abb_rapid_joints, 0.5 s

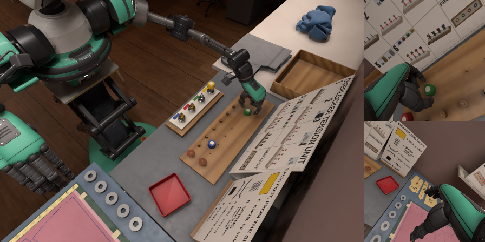R joints 89 75 -47 123 -100 94 -137, 452 -281 1121, 0 0 -100, 100 0 0, 96, tips 15 -12 123, 21 106 124, 4 106 125, -13 107 122, -28 104 102. L joints 53 49 -39 78 50 -60 16, 641 353 840, 0 0 -100, -100 1 0, 27, tips 15 -18 124, 15 -76 126, 6 -43 74, -10 -41 66, -22 -39 59. Torso joints 228. Base. Camera 793 -237 1525, -39 43 -81, 76 65 -3
T_ROB_R: MoveAbsJ [88.6,75.2,-47.0,122.8,-100.5,93.6,-137.0], vmax, fine, tool0;
T_ROB_R: g_MoveTo 96.0;
T_ROB_R: Set_thumb [15.0,-12.0,123.1];
T_ROB_R: Set_index [21.1,105.7,124.2];
T_ROB_R: Set_middle [4.0,106.2,125.3];
T_ROB_R: Set_ring [-12.5,106.7,121.6];
T_ROB_R: Set_little [-28.1,104.4,102.2];
T_ROB_L: MoveAbsJ [52.7,48.6,-38.7,78.4,49.6,-60.5,16.3], vmax, fine, tool0;
T_ROB_L: g_MoveTo 26.8;
T_ROB_L: Set_thumb [15.1,-17.8,124.2];
T_ROB_L: Set_index [15.0,-75.8,125.7];
T_ROB_L: Set_middle [6.5,-43.4,73.8];
T_ROB_L: Set_ring [-9.8,-40.6,65.6];
T_ROB_L: Set_little [-21.6,-39.0,59.2];
Set_torso [227.9];
Set_base [0.0,0.0,0.0];

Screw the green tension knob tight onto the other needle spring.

T_ROB_R: Set_thumb [14.9,-11.9,123.1];
T_ROB_L: MoveAbsJ [52.0,48.4,-39.5,77.6,49.2,-58.6,16.5], vmax, fine, tool0;
T_ROB_L: g_MoveTo 22.3;
T_ROB_L: Set_thumb [15.1,-21.3,124.2];
T_ROB_L: Set_index [15.0,-70.8,124.7];
T_ROB_L: Set_middle [6.5,-43.6,73.5];
T_ROB_L: Set_ring [-9.9,-40.3,65.2];
T_ROB_L: Set_little [-21.3,-38.9,59.2];
Set_base [0.1,0.0,0.0];
